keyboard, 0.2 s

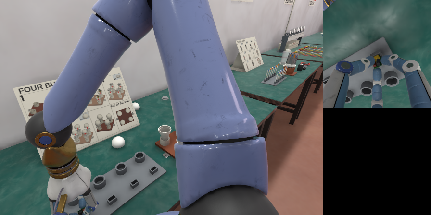R -212 439 272, 0 100 0, -96 0 30, 15, tips 0 -14 147, 15 8 147, -14 9 146. Base. Camera 491, -1 47 88, 100 2 0

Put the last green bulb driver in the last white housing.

> x15 thumb 0 4 0 index -3 -1 0 middle 3 -2 0
